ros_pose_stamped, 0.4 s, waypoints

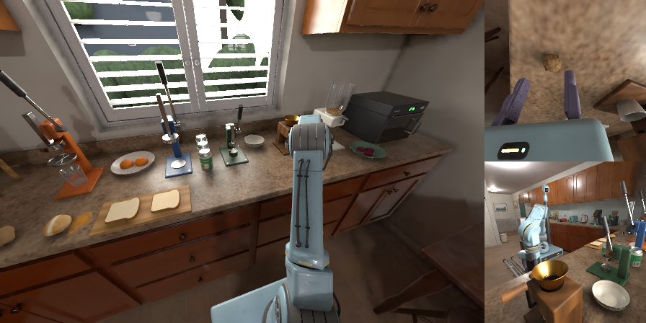R 573 -338 73, 1 0 -100, 81 59 1, 54. Camera 23 158 569, 77 -24 -59, -30 -95 0
pose: {position: {x: 0.5728, y: -0.3378, z: 0.0726}, orientation: {x: 0.454, y: 0.891, z: 0.003, w: 0.002}}
gripper: {position: 0.0540}

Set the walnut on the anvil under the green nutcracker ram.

pose: {position: {x: 0.5713, y: -0.3459, z: 0.0247}, orientation: {x: 0.453, y: 0.891, z: 0.003, w: 0.003}}
gripper: {position: 0.0510}
